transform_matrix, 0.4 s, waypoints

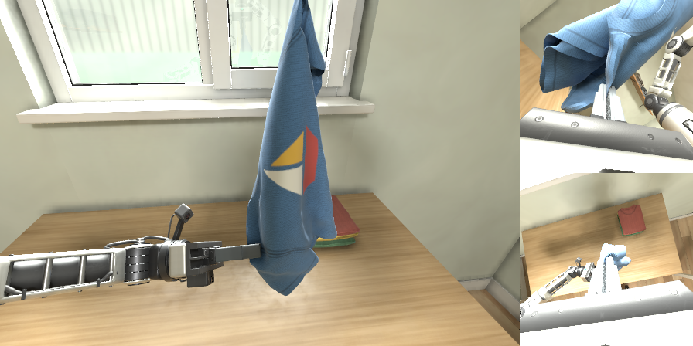R 445 -85 1417, 50 0 -87, 1 -100 0, 3. L 415 -28 1059, -15 -97 20, -69 24 68, 3. Base. Head -6 29. Camera 131 -9 1360, 87 -9 -48, -10 -100 0
right matrix: 0.866 0.005 0.500 0.445 0.005 -1.000 0.002 -0.085 0.500 0.001 -0.866 1.417; gripper: 0.003
left matrix: 0.708 -0.691 -0.146 0.415 0.040 0.245 -0.969 -0.028 0.705 0.680 0.201 1.059; gripper: 0.003
base: 0.000 0.000 0.000
head: -0.098 0.498

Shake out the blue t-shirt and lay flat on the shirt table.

right matrix: 0.843 0.162 0.513 0.442 0.146 -0.987 0.071 -0.110 0.518 0.015 -0.855 1.406; gripper: 0.005
left matrix: 0.600 -0.790 -0.124 0.415 -0.010 0.148 -0.989 0.019 0.800 0.595 0.080 1.083; gripper: 0.006
